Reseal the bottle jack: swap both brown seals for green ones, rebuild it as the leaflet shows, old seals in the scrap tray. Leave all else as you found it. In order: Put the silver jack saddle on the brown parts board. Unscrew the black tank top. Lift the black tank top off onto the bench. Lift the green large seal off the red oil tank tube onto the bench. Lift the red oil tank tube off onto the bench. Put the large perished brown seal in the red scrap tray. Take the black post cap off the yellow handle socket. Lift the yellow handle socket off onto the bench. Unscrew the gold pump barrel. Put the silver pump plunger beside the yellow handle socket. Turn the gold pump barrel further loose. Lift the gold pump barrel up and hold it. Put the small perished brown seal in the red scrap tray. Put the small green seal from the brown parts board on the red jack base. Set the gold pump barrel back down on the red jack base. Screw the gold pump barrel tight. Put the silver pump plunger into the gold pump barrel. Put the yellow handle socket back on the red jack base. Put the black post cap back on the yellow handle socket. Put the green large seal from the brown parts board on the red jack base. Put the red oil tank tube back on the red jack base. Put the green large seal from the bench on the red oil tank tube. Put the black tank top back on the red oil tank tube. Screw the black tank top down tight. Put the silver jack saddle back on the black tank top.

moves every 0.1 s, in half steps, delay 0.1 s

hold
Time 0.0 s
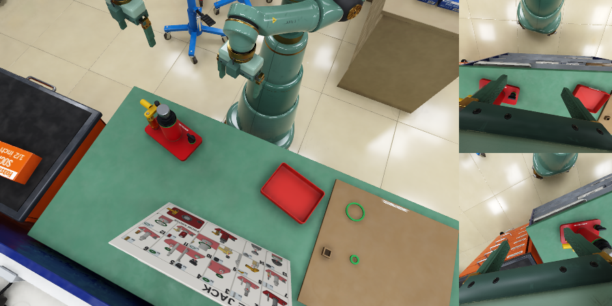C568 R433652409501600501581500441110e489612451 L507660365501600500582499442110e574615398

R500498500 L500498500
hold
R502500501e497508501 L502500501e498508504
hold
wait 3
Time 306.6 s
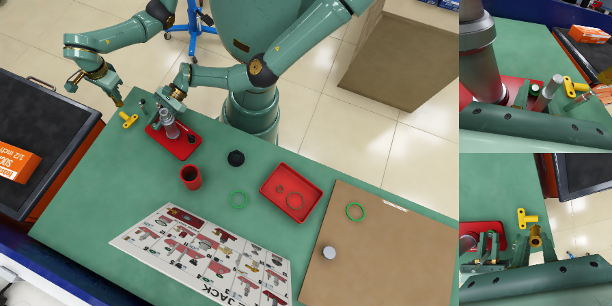C568 R406685374499600499412500547023e447652431 L436707358439546436427499569024e525642367

L501500503501500498512
hold
hold
L501498498
hold
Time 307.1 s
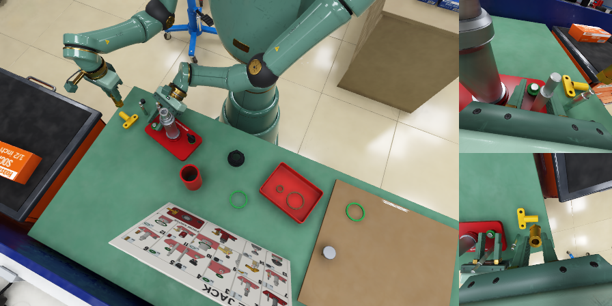C568 R406685374499600499412500548023e447652431 L436707358439547436427499569036e525642367

hold
hold
L502484501
L502468501
L502446501
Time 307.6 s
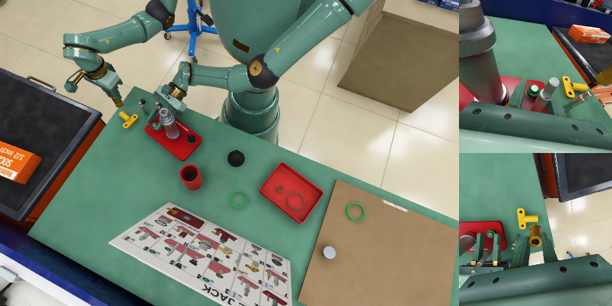C568 R405685374499600499412500548023e447652431 L436705358439547436427499569036e526642366

L503432499
L500422500
L500422500499500502500e503486467
L500424500
L501428503
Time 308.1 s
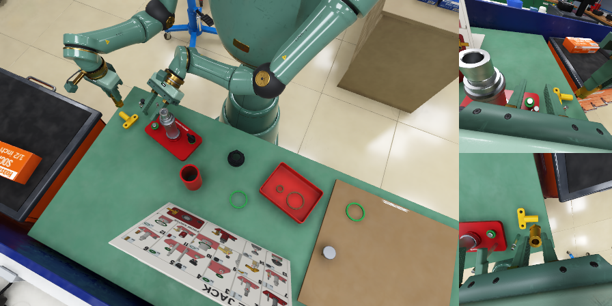C568 R406685374499600499412500548023e447652431 L437687358438547437428498569036e528639356

L514448514
L526470526
L534482534
L538486533
L550490525
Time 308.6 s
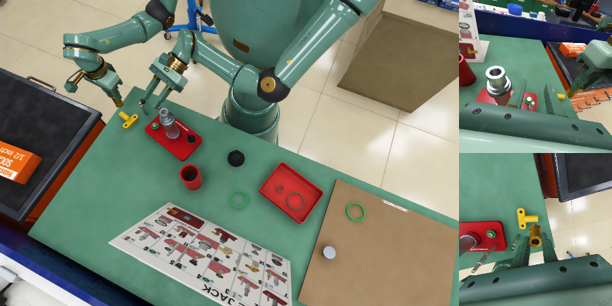C568 R406685374499600499412500548023e447652431 L442677364438547437428498569036e531640354

L563494509
L567496485500498500500e549516471
L567498465
L564498455500496500500
L563500453
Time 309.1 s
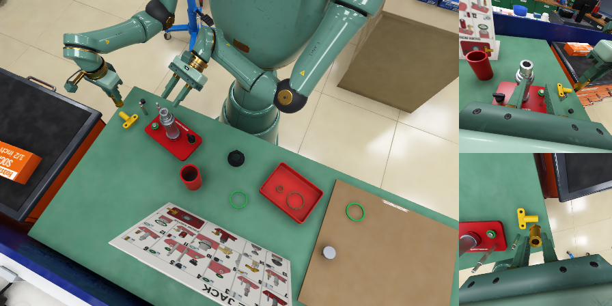C568 R406685374499600499412500548023e447652431 L458675362439547436427498569036e543645349

L561500452498496499500
L561500452
L561500452500496500500e558488459
L563500453
L562500455
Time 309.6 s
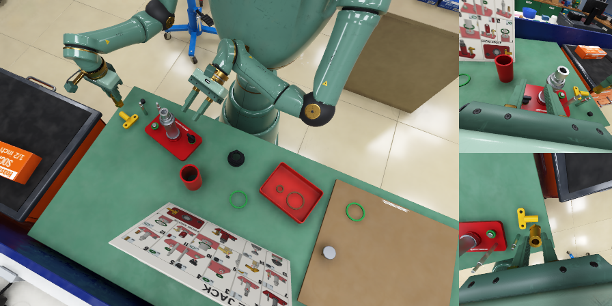C568 R406685374499600499412500548023e447652431 L474675349440547435426498567036e559645338

L562498456500496500500
L567502459500494500500
L572504463501492498500
L572506463501492498500e565476479
L570508462501492498500
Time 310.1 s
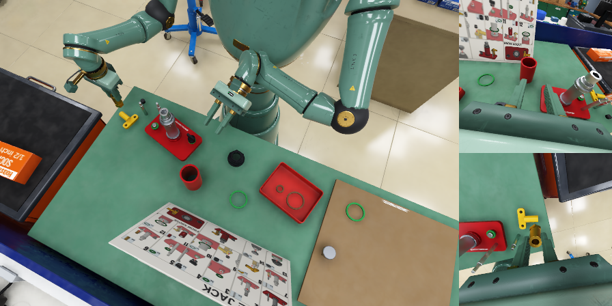C568 R406685374499600499412500547023e447652431 L492675338443548433423498564036e576640330

L571506460503492499500
L571504460503492497540
L570504462502492496500
L570506462501492498500
L572506463503494499500
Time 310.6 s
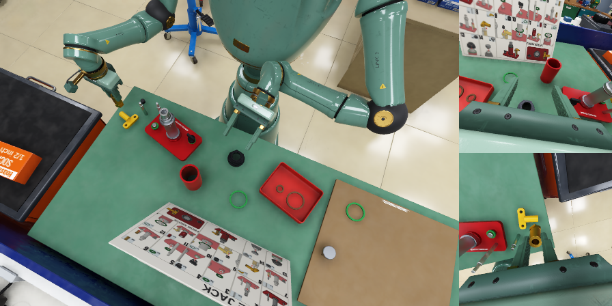C568 R406685374499600499412500548023e447652431 L510677328449550430419498558076e593632326

L575506462503494499500e564452492
L574504464503492499500
L574506464503492499500
L572506463503492499500
L571506460502492496500
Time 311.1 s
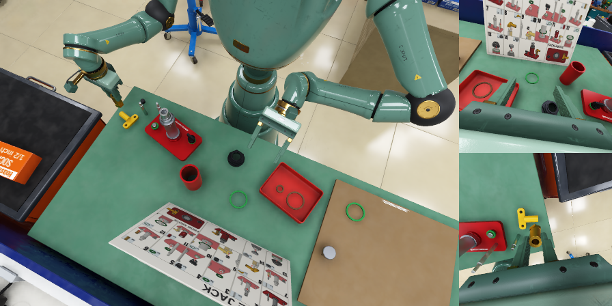C568 R406685374499600499412500548023e447652431 L529679319454552428415497553076e611621326

L569506459502492496500
L568508461501492498500
L571508465503492499500
L573506465503494499500
L574504464503494499500
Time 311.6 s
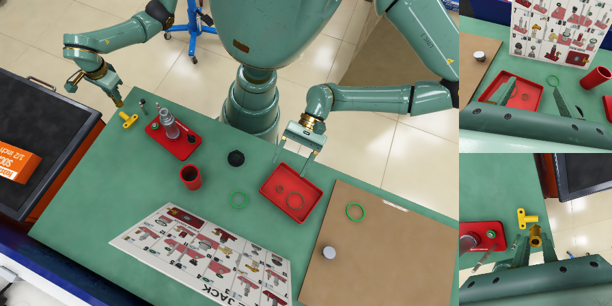C568 R406685374499600499412500548023e447652431 L547681309460555427412498547076e624609330

L572504463503492497500
L569506464503492497500
L569508466503492499500
L572510467503492499500
L574510468503492499500
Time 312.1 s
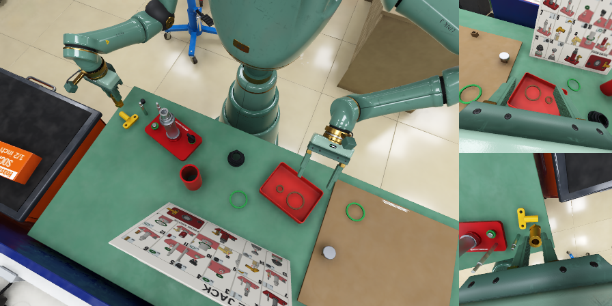C568 R406685374499600499412500548023e447652431 L565682299465557425409498541076e634599336

L571510469503492499500
L570510468503492499500
L570510467503492499500
L570510467503494499500
L569510470503494499500
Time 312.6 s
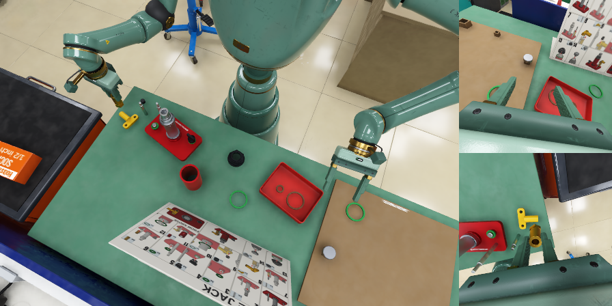C568 R406685374499600499412500548023e447652431 L584685291471559425406498535076e639592341

L568508472503492497500
L569508470503492497500
L566508471501492498500
L555508477501494498500
L539506484503496499500
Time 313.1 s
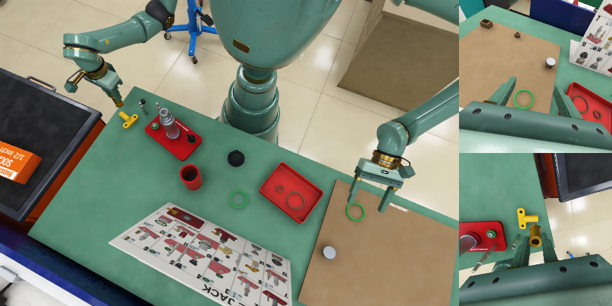C568 R406685374499600499412500548023e447652431 L601688283476561424404499529076e641588343

L521502491
L508500497500498500500
L502500501
hold
L499498502
R500486500e509490495 L497486501e500490500
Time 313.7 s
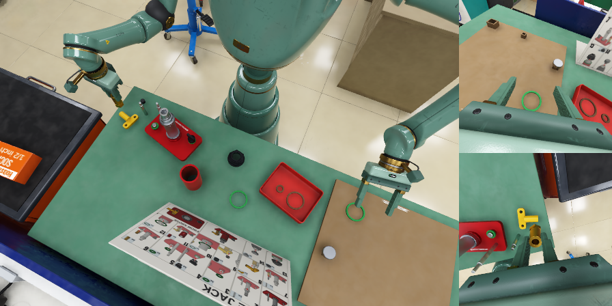C568 R406685374499600499412500548023e447652431 L605688281478561424404499527076e641588343

R500470500e519472486 L498470499e499472497
R500454500e525458482 L500456500e497456497
R501450503e526454480 L502452501e497450497
R501454503e526454479 L499454502e497452497
R500464500e532456475 L500464500e494462493
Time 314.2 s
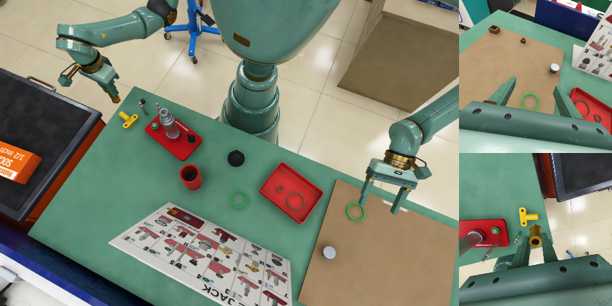C568 R406677374499600499412500548023e451645427 L605680281478561424404499527076e641580343

R500482500e532470475 L500482500
hold
R502500501
hold
hold
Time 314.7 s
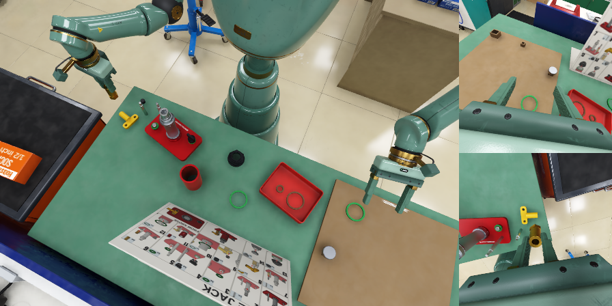C568 R406673374499600499412500548023e457639423 L605676281478562424404498527076e640575342

hold
Re486502514
Re465504533
R499498502e452502543
Re449498544
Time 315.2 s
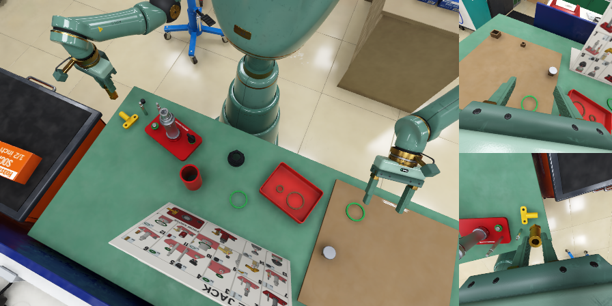C568 R406672374499600500412499547023e453639426 L605676281478561424404498527076e640575342

Re451494540
R503498499498504499500e459492531
R514498493498510499500
R528500486500518500500
R543500475500526500500
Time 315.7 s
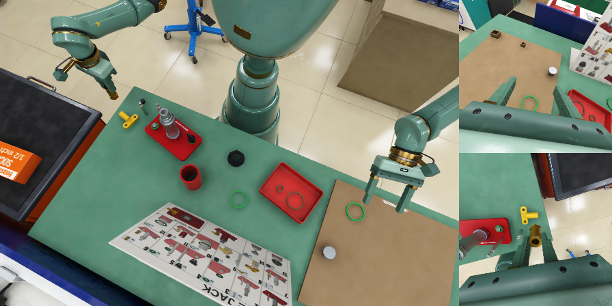C568 R407672374499600499414500550023e444638434 L605676281478561424404499527076e640575342

R553500468500532500500e527506481
R558502466500536500500
R557502467500536500500
R559502468500536500500
R560502466500536500500
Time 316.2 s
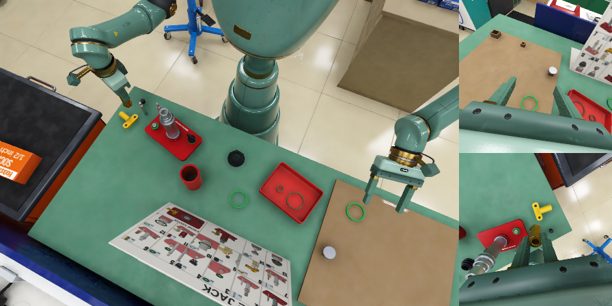C568 R419673366499600500431500573023e452640428 L605676281478561424404499527076e640575342

R560504466500536500500
R554506470500532500500e545500475
R542504477500526500500
R528500484498518499500
R515498491498510499500
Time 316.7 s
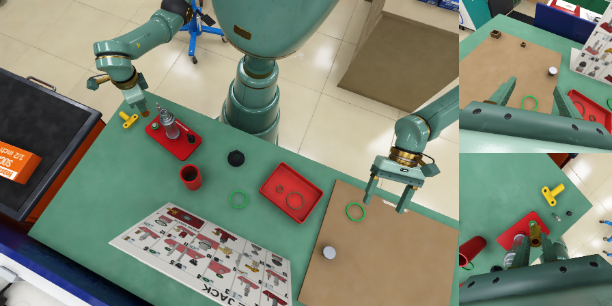C568 R433675358499600500456499590023e464641422 L605676281478561424404499527076e640575342

hold
hold
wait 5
R499500502
R499506502
R499512502
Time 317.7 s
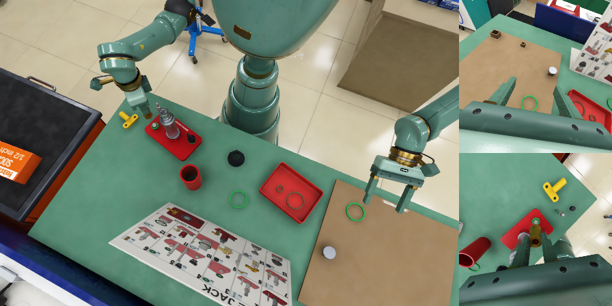C568 R435675357499600499460500592023e466640421 L605676281478561424404498527076e640575342

R501520503
R501526503
R502530501
R501530503
R501530503e501504509
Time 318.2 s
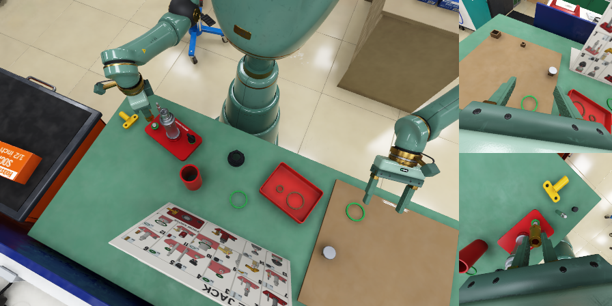C568 R435681358499600500460500592023e469641421 L605676281478561424404498527076e640575342

R501532503e493506512
R499526502
R501518503
R500508500
hold
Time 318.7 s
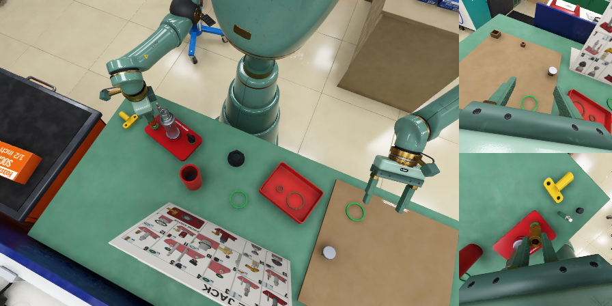C568 R435688358499600500460500592023e470642422 L605676281478561424404499527076e640575342

hold
hold
R501498503
hold
hold
hold
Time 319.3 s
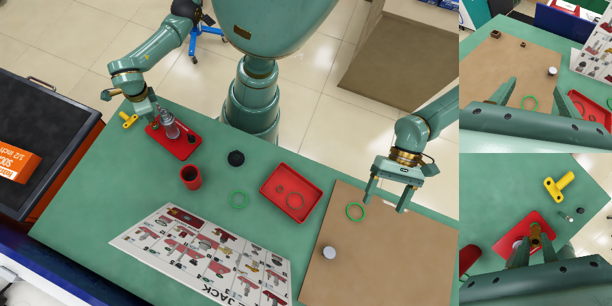C568 R435689358499600499460500592023e470642422 L605676281478561424404499527076e640575342

hold
R498500499
R498502499
R498504499
R500506500
R499506502
R499506502
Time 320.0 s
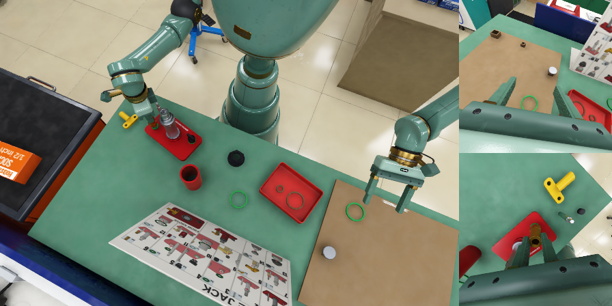C568 R435690358499600499460500592023e470642422 L605676281478561424404498527076e640575342

R499506502
hold
R500500500
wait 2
R500500500
hold
R501500498
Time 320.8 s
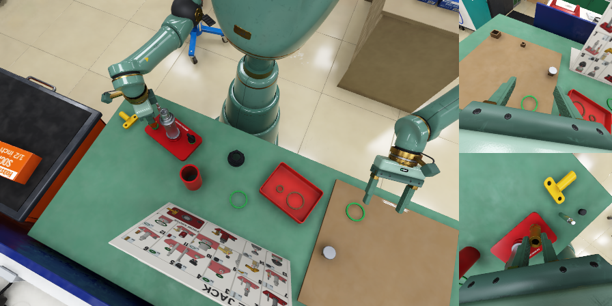C568 R435691358499600500460500592023e471642422 L605676281478561424404498527076e640575342

hold
hold
R500502500
hold
hold
R500504500
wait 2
R500504500499512502500e493502506
R502504501499524502500e490502509
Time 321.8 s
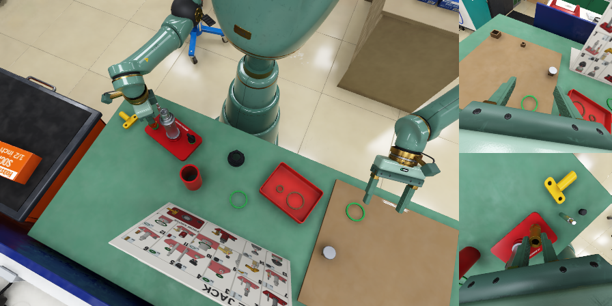C568 R435691358499600500460500592023e470642421 L605676281478561424404498527076e640575342

R502504501500538500500
R500504500500548500500e503502499
R500504500500552500500e500502500
R500504500498554499500
R500504500498554499500e501500503
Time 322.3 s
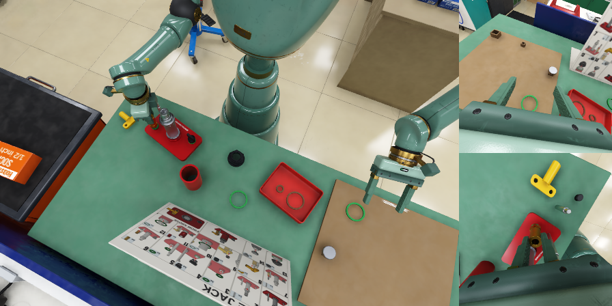C568 R435691358498600501493499600023e469642422 L605676281478561424404498527076e640575342

R500500500500554500500
R500500500500554500500e498500499
R500500500500554500500e495502502
R500500500500552500500
R500500500500552500500e501498498
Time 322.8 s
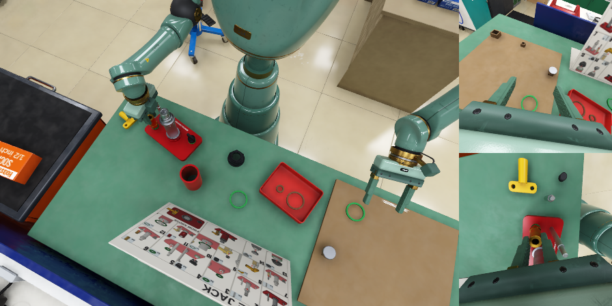C568 R435692358499600501541500591023e470642422 L605676281478561424404498527076e640575342

R500500500500552500500e497500501
R500498500500554500500
R500498500500554500500e500500500
R502498501500554500500e497500501
R500498500500552500500e498500499
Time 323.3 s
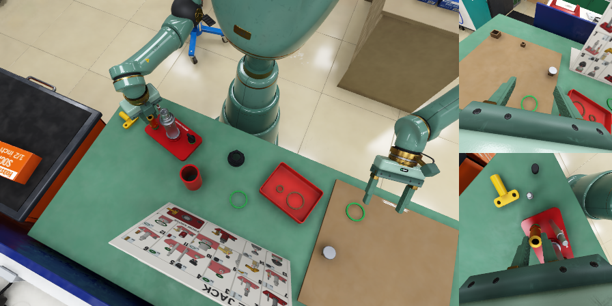C568 R436692359499600501579500562022e470642422 L605676281478561424404499527076e640575342

R500498500500550500500e497500501
R500498500500542500500
R500498500500532500500
hold
R500498500500506500500
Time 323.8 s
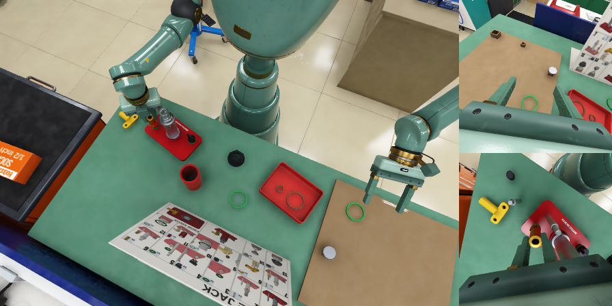C568 R436692359500600501597500526022e471642421 L605676281478561424404499527076e640575342

hold
hold
hold
R500494500
R500492500
R500488500
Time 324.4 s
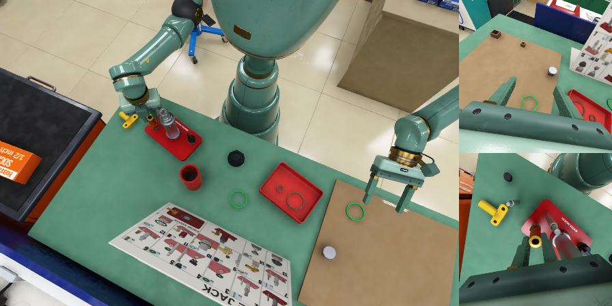C568 R436692359500600502597500523022e471642421 L605676281478562424404499527076e640575342

R500486500
R500484500
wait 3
R500486500
R500490500
R499492502
R499494502
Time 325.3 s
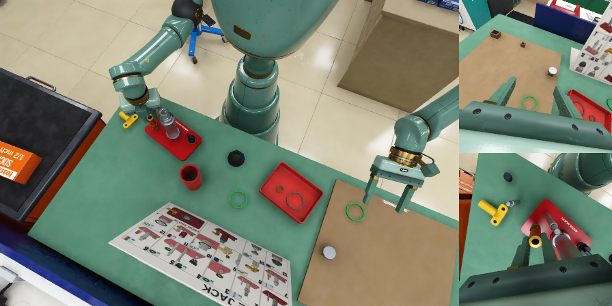C568 R436692359500600502597500523022e471642421 L605676281478561424404499527076e640575342

R499496502
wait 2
R499498502500500500514
R499498502500500500510
hold
R501502503
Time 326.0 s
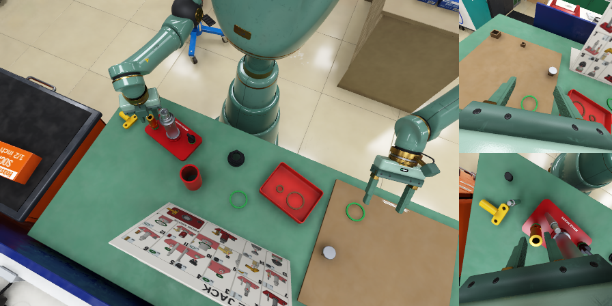C568 R436691359500600501597500523032e471641421 L605676281478561424404498527076e640575342

hold
hold
hold
R502500501500484500500e489502506
R502500501499468497500
R500500500499462497500
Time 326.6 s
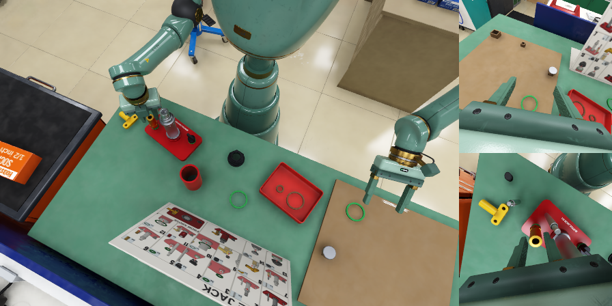C568 R436692359500600502596500527032e470642422 L605676281478561424404498527076e640575342

R499500502499462497500
R500500500499462497500
R500500500499462497500
R500500500496462498500
R499500502496462498500e482502512
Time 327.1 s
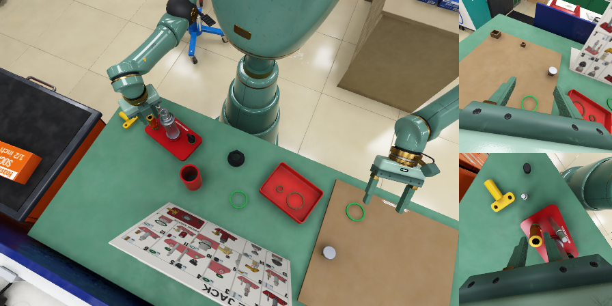C568 R435692359502600501581498558032e467642423 L605676281478561424404498527076e640575342

R499500502498462499500
R499500502498462499500
R500500500497462497500
R500500500497462497500
R500500500496462498500e500500500
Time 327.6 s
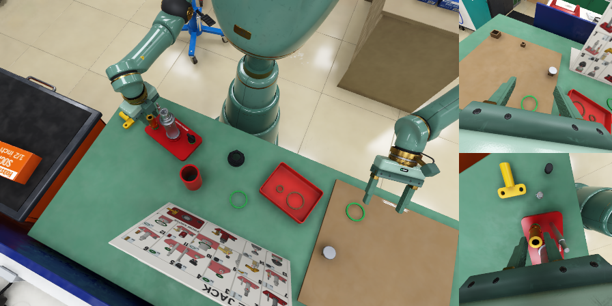C568 R435692359503600499556499583032e463642425 L605676281478561424404498527076e640575342

R500500500496462498500
R500500500496462498500e503502499
R500500500498462499500
R502500501497460501500e505500498
R500500500497454501500e508500497
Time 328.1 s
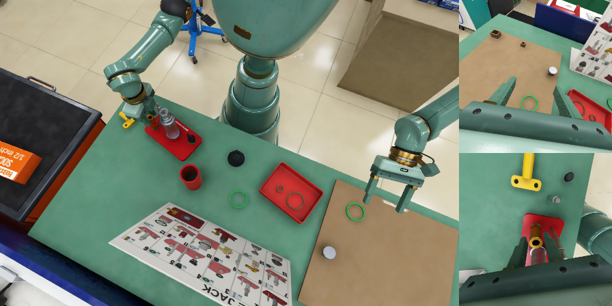C568 R435692358505600498524501597032e462642425 L605676281478561424404498527076e640575342

R500500500495436502500e503500499
R500498500495418502500e499500502
R499498502495408502500e499500502
R499500502495406502500e499502502
R499500502493408501500e499502502
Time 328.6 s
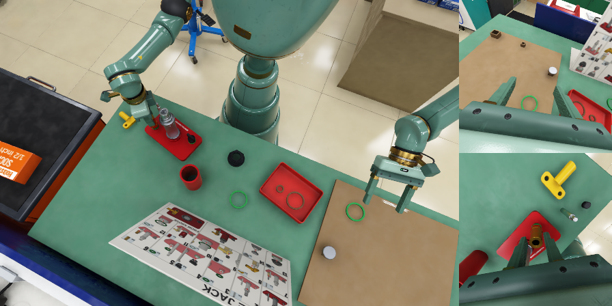C568 R435692357505600497463504593032e463642425 L605676281478561424404498527076e640575342

R502498501493408501500e502500501
R502498501492406503500e502500501
R500500500494406504500e499500502
R499500502494408504500e500500500
R500500500495408502500e497500501
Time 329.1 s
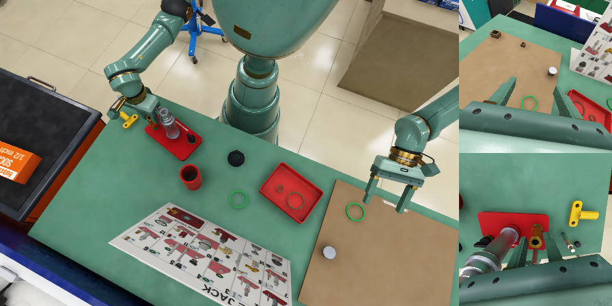C568 R436692357505600496406507533032e463642425 L605676281478561424404498527076e640575342

R500500500495408502500e498500499
R499500502495408502500e501500498
R500498500493408501500e504500500
R500500500493406501500e499500502
R500500500495406502500e497500501
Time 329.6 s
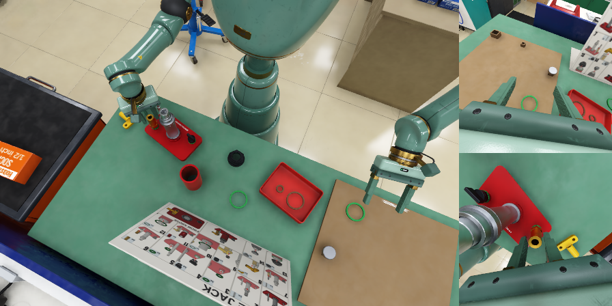C568 R436692357507600496412504452032e463642425 L605676281478561424404499527076e640575342

R499498502494408504500e500500500
R499498502495408502500e497500503
R499500502495410502500
R500500500495426502500
R499498502496446500500
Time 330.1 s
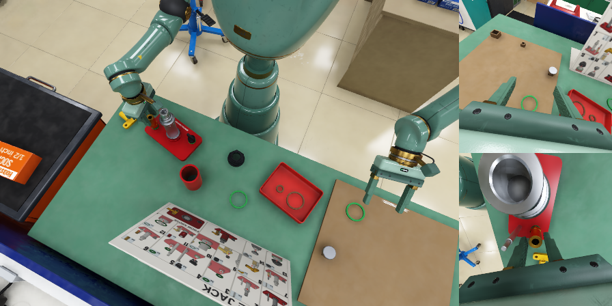C568 R437692357508600497477499403032e461642426 L605676281478561424404498527076e640575342

R500498500498470499500
hold
R502500501
hold
R499500502500500500467
